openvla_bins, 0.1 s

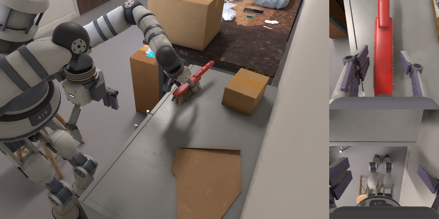R -180 32 622, 1 73 69, -47 61 -64, 120. L 91 -101 964, 37 29 89, 78 43 -46, 61. Camera 646, -1 -73 -69

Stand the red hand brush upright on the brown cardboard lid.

128 128 128 128 128 128 255 128 128 129 128 128 128 129
